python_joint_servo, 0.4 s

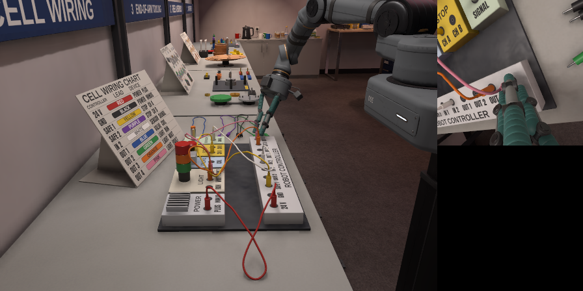R joints 94 -27 76 64 15 71 -123, 338 -466 67, 37 40 -84, 29 -91 -31, 16. Torso joints 858. Base. Camera 474 678 475, 1 -93 -37, -100 0 -2
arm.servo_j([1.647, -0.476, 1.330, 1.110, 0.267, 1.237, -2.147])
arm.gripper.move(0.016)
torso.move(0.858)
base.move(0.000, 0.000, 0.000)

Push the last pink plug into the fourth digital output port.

arm.servo_j([1.640, -0.464, 1.336, 1.092, 0.252, 1.261, -2.144])
arm.gripper.move(0.028)
